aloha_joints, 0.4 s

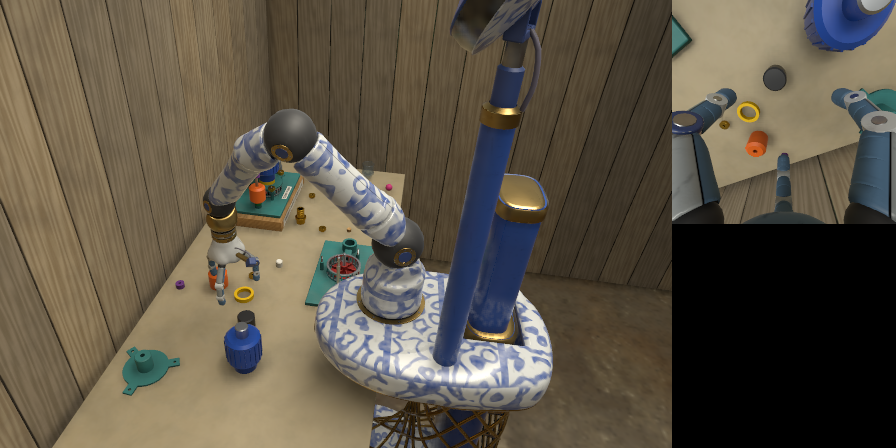R joints -19 36 -34 114 31 39 -63, 472 -63 162, -1 -1 -100, 88 48 -1, 117, tips 0 -66 147, 57 33 147, -58 33 147. Torso joints 593. Base. Camera 94 875 1042, 9 -81 -57, -99 -14 3
[-0.333, 0.632, -0.589, 1.998, 0.533, 0.676, -1.100, 0.82, 0.000, -0.066, 0.147, 0.057, 0.033, 0.147, -0.058, 0.033, 0.147, 0.593, 0.000, 0.000, 0.000]

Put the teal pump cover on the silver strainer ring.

[-0.456, 0.797, -0.580, 1.663, 0.544, 0.843, -0.836, 0.82, 0.000, -0.066, 0.147, 0.058, 0.033, 0.147, -0.058, 0.033, 0.147, 0.592, 0.000, 0.000, 0.000]
